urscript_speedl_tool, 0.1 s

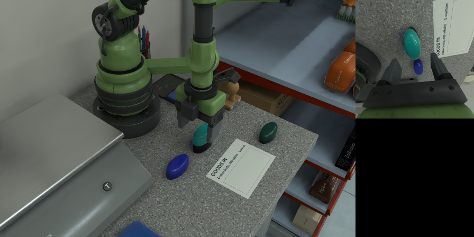R 50 501 539, 0 100 0, 79 0 -62, 68. Camera 578, 0 66 75, 100 0 0

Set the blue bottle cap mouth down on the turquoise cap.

speedl(in_tool([-0.176, -0.004, 0.030, 0.00, 0.00, 0.00]), a=5)
rq_move(71)
